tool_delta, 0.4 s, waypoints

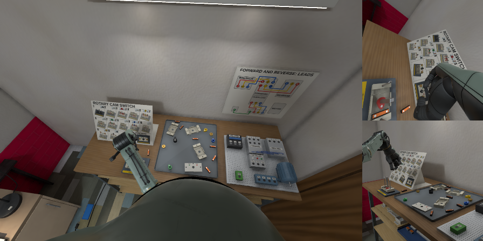R -283 809 432, 25 96 9, -60 8 80, 15, tips 22 33 129, 23 81 130, 8 53 90, -13 49 80. Base. Camera 953, 0 79 61, 100 0 0

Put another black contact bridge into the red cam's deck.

R482502531493508467497t500500500i500497500m500500500r500500500 B500500500
